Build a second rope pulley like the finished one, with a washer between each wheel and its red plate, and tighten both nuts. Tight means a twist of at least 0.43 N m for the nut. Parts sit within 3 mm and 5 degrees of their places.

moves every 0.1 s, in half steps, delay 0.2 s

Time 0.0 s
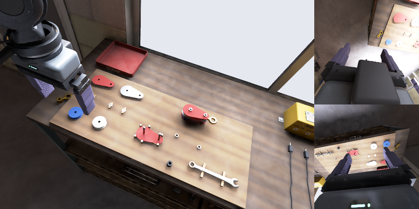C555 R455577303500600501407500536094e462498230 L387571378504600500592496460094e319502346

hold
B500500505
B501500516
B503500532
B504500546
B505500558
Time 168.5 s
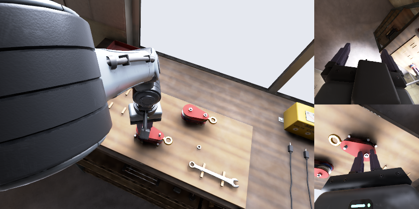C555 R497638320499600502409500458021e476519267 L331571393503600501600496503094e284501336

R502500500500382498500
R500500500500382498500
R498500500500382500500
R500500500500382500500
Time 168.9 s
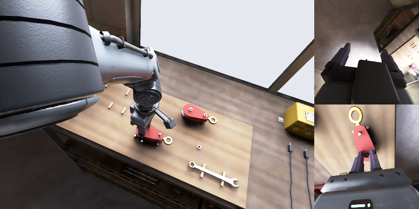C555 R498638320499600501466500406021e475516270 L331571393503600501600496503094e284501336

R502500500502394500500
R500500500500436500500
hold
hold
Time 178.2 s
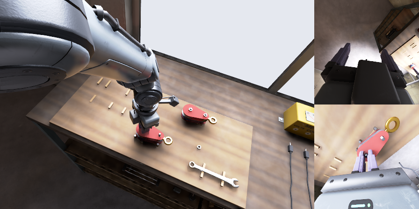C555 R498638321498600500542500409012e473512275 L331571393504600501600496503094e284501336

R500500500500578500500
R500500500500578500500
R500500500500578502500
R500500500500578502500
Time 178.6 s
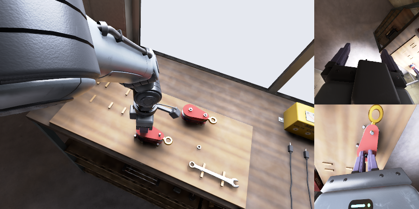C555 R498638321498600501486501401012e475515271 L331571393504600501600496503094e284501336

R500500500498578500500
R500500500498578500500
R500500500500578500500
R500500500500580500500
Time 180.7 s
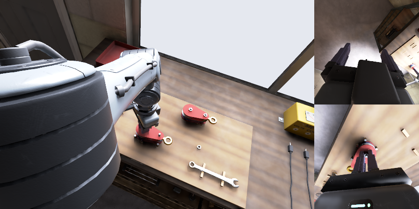C555 R495638320501600501453499588012e478526262 L331571393504600501600496503094e284501336

hold
hold
R500500500500488500500
R500500500500446500500
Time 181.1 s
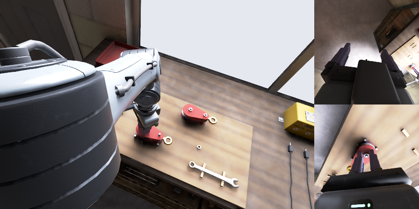C555 R495638320501600501453499588021e478526262 L331571393504600501600496503094e284501336

R500500500500404500500
R502500500500384500500
R500500500500382500500
R500500500502382499500
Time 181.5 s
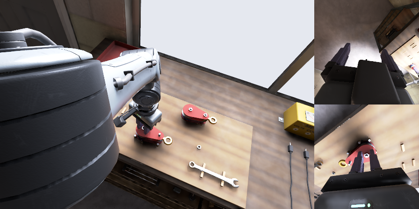C555 R496638320500600502410499545021e478524264 L331571393503600501600496503094e284502336

R500500500502382499500
R500498500500382500500
R500498500500382500500
R500500500500382500500
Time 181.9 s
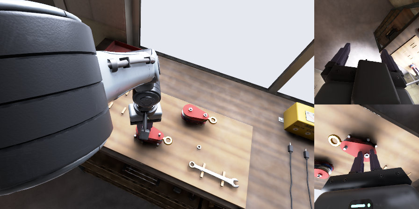C555 R497638320499600502409499458021e476519267 L331571393503600501600496503094e284501336

R500500500500382498500
R500500500502382499500
R500500500502382500500
R500500500500380500500
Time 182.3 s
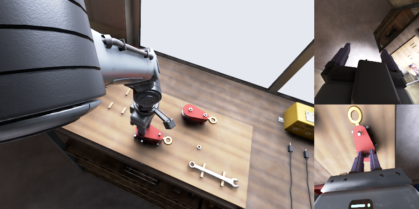C555 R498638321498600501476500403021e475515271 L331571393503600501600497503094e284501336

R500500500500392498500
R498500500500436500500
hold
hold
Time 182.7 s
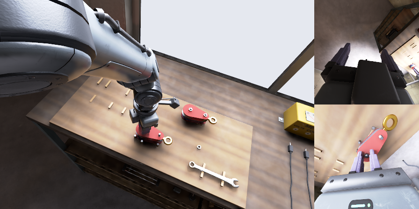C555 R498638321498600499547500412021e473512276 L331571393503600501600497503094e284501336

hold
hold
R500500500500500500497
R500500500500500500497
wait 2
R500500500500500500497
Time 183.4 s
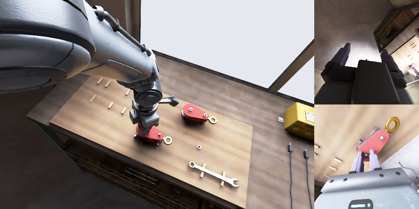C555 R498638321498600499547500412019e473512276 L331571393504600501600496503094e284501336

hold
R500500500500500500497
hold
R500500500500500500497
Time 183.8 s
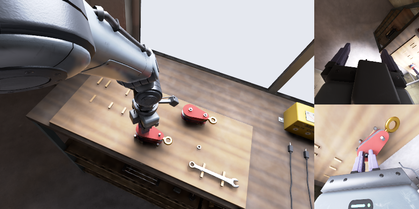C555 R498638321498600499547500412013e473512276 L331571393504600501600496503094e284501336

hold
R500500500500500500497
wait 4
R500500500500508500500
R500500500500536500500
R500500500500564500500
R500500500500576500500
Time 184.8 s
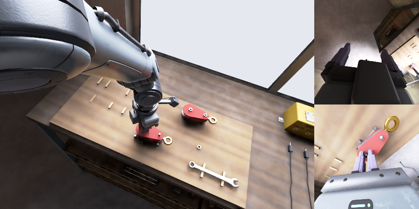C555 R498638321498600500537500407012e473512275 L331571393504600501600496503094e284501336

R502500500500578500500
R502500500500578500500
R500500500500580500500
R500500500500580500500
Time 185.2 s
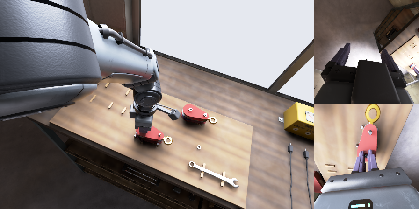C555 R498638321498600501486500401012e475514272 L331571393504600501600496503094e284501336

R500500500500578502500
R500500500500578502500
R500500500500578500500
R500500500498578500500
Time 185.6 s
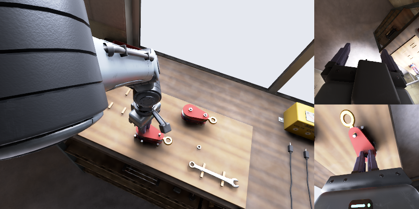C555 R497638320498600502427500431012e476518268 L331571393504600501600496503094e284502336

R500500500500578502500
R502500500500578502500
R502500500500578500500
R502500500500580500500
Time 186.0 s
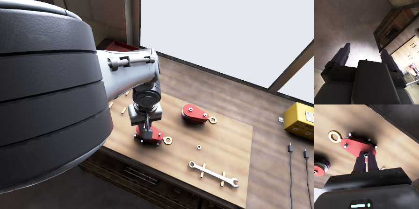C555 R497638320499600502401499484013e477521266 L331571393504600501600496503094e284501336

R500500498500578500500
R500500498500578500500
R500500498500578502500
R500500500500578502500
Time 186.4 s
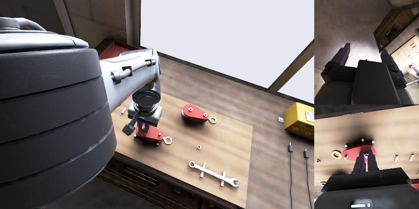C555 R496638320500600502409499543012e478524263 L331571393504600501600496503094e284501336

R500500500498580500500
R500500500500572500500
R500500500500542500500
hold
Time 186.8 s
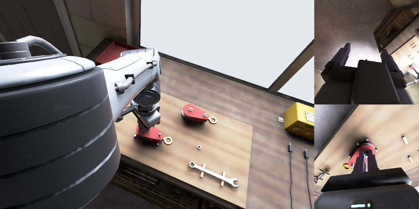C555 R496638320501600502448499585012e478526262 L331571393504600501600496503094e284501336

hold
R500500500500500500509
hold
hold
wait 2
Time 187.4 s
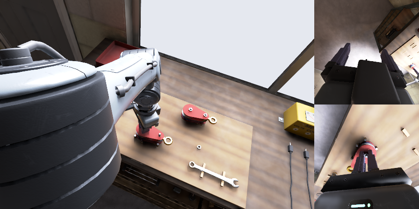C555 R496638320501600501453499588012e478527262 L331571393504600501600496503094e284501336

hold
hold
R500500500500488500500
R500500500500446500500
R500500500500404500500
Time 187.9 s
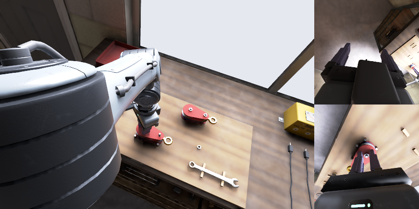C555 R496638320501600501452499588021e478526262 L331571393504600501600496503094e284501336

R500500500500386500500
R500500500500382498500
R500500500502382499500
R500500500500380500500
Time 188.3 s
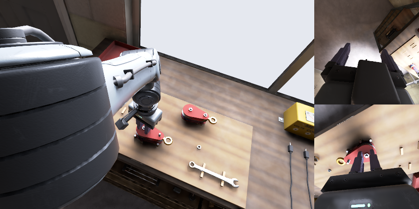C555 R496638320500600502406500535021e478523264 L331571393503600501600496503094e284501336

R500498500500382500500
R500498500500382500500
R500500500500382500500
R500500500502382499500
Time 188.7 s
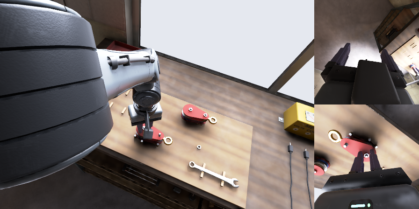C555 R497638320499600502414500449021e476518268 L331571393503600501600496503094e284501336

R500500500502382499500
R498500500500382500500
R498500500500382500500
R500500500500394498500
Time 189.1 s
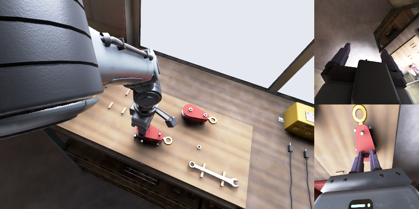C555 R498638321498600501487501401021e474514272 L331571393503600501600496503094e284501336

R500500500500436500500
R500500500500478500500
hold
hold
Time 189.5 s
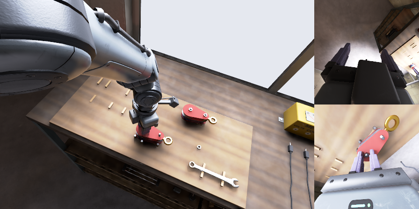C555 R498638321498600500547501412021e473512276 L331571393503600501600497503094e284501336

hold
R500500500500500500497
R500500500500500500497
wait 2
R500500500500500500497
R500500500500500500497
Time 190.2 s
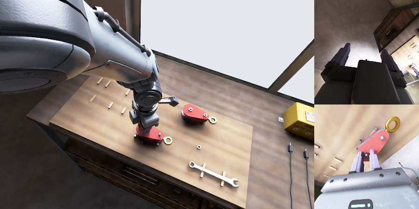C555 R498638321498600500547501412019e473512275 L331571393504600501600496503094e284501336

hold
R500500500500500500497
hold
R500500500500500500497
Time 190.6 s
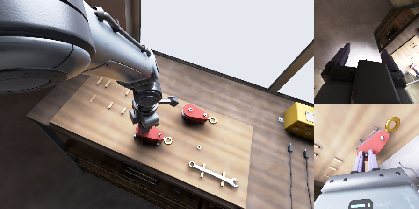C555 R498638321498600500547501412013e473512275 L331571393504600501600496503094e284501336

hold
R500500500500500500497
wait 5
R500500500500508500500
R500500500500536500500
R500500500500566500500
R500500500500578502500
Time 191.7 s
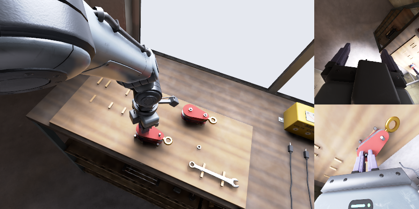C555 R498638321498600500542501409012e473512275 L331571393504600501600496503094e284501336

R500500500500578502500
R500500500500578500500
R500500500500578500500
R500500500500578500500
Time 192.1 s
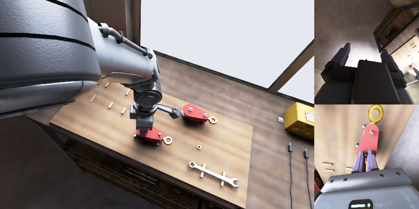C555 R498638321498600501485500401012e475515271 L331571393504600501600496503094e284501336

R502500500500578500500
R502500500500578502500
R500500500500578502500
R500500498500578500500
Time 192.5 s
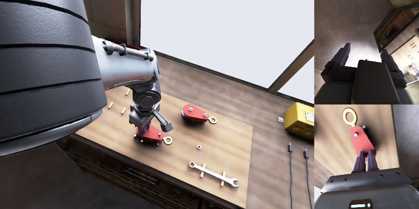C555 R497638320499600502432500426012e476518268 L331571393504600501600496503094e284501336

R500500498500580500500
R500500498498580501500
R502500500498578501500
R502500500500578500500
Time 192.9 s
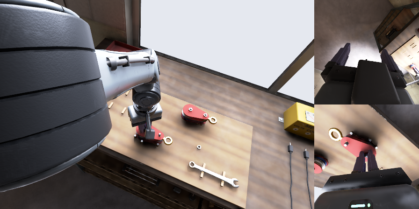C555 R497638320499600502403500478012e477521265 L331571393504600501600496503094e284501336

R500500500500578500500
R500500500500578500500
R500500500500578500500
R500500500500578500500
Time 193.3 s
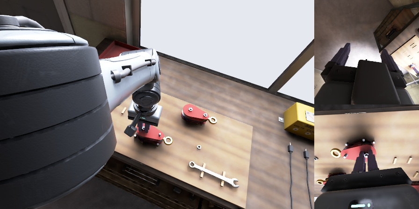C555 R496638320500600502407499536012e478524263 L331571393504600501600496503094e284502336

R500500500500578502500
R500500500500572502500
R499500498500542500500
R500500498500514500500
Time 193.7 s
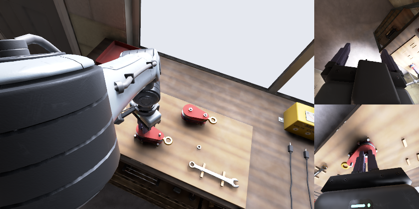C555 R496638320501600502442499582013e478526262 L331571393504600501600496503094e284501336

hold
hold
R500500500500500500514
R500500500500500500508
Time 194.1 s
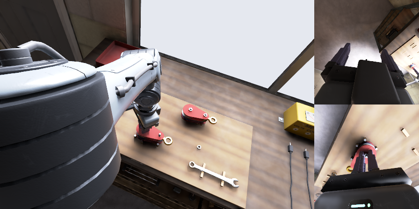C555 R496638321501600502453499588013e478527262 L331571393504600501600496503094e284501336

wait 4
R500500500
hold
hold
R500500500500490500500
R500500500500450500500
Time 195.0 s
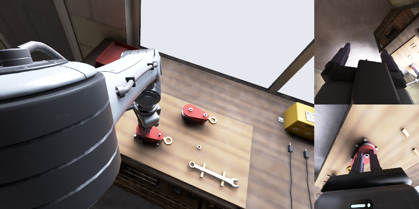C555 R496638320501600502453499588021e478527262 L331571393504600501600496503094e284501336

R500500500500410500500
R500500500500392500500
R498500500500390500500
R498500500502400500500
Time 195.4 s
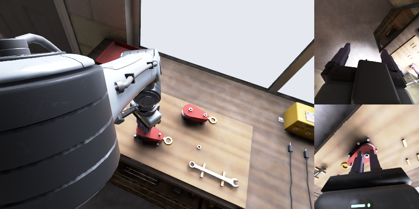C555 R496638320500600502418499558021e478524264 L331571393503600501600496503094e284501336

R500500500502440500500
R502500500500480498500
hold
hold
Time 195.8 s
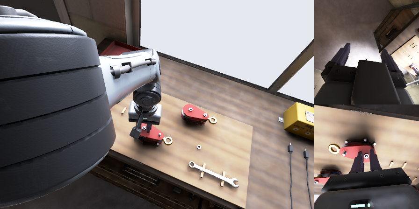C555 R497638320499600502400499503021e477522265 L331571393503600501600496503094e284501336

hold
R500500500500500500497
R500500500500500500497
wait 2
R500500500500500500497
R500500500500500500497
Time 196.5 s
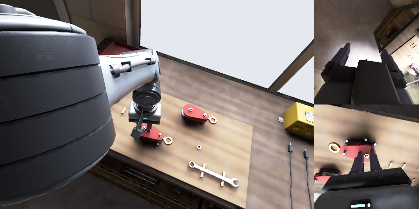C555 R497638320499600502400499503020e477522265 L331571393504600501600496503094e284501336

hold
R500500500500500500497
hold
R500500500500500500497
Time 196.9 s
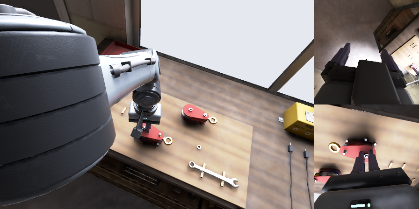C555 R497638320499600502400499503014e477522265 L331571393504600501600496503094e284501336

hold
R500500500500500500497
R500500500500500500497
R500500500500502500497
R500500500500502500497
R498500500500500500497
hold
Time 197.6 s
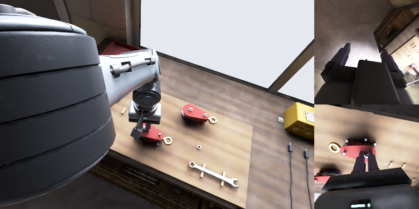C555 R497638320500600502400500503013e477522265 L331571393504600501600496503094e284501336

R500500500500500502497
R500500500500500502497
R500500500500500500500
hold
R500500500500500500497
R500500500500500500497
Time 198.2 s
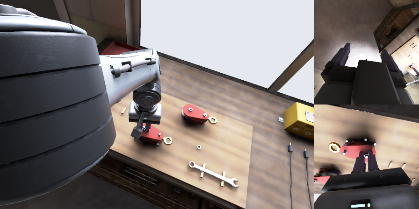C555 R497638320499600502400499503013e477522265 L331571393504600501600496503094e284501336

R500500500500500500497
R500500500500500500497
R500500500500506500497
R500500500500516500497
R500500500500520500500
R500500500500522500500
R500500500500522500500
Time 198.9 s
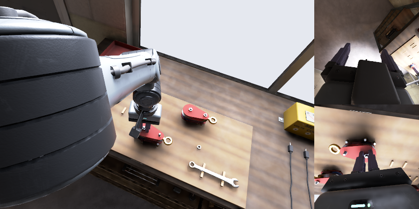C555 R496638320499600502401499512014e477522265 L331571393504600501600496503094e284501336

R500500500500522500500
R500500500500522500500
R500500500500496500500
hold
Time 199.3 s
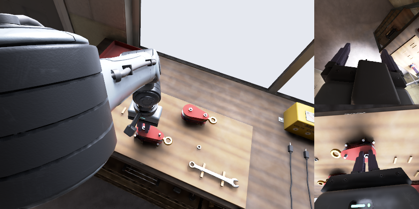C555 R496638320500600502403499526014e478523264 L331571393504600501600496503094e284501336

hold
hold
hold
R500500500500500500515
R500500500500500500507
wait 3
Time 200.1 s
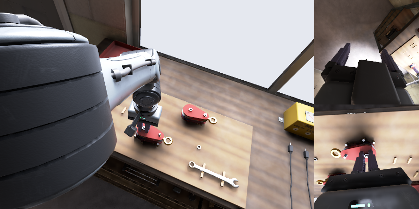C555 R496638320499600502403499522014e478523264 L331571393504600501600496503094e284501336

hold
hold
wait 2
R500500500500490500500
R500500500500450500500
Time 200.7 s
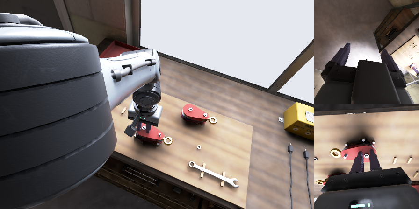C555 R496638320499600502403499522021e478523264 L331571393504600501600496503094e284501336

R500500500500412500500
R500500500500396500500
R500500502502394500500
R500500500502394499500
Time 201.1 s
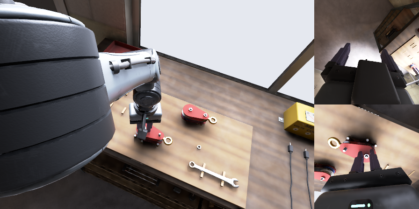C555 R497639320498600501405499467021e477520267 L331571393503600501600496503094e284501336

R500500500500402498500
R500500500500442500500
R500500502500482500500
hold
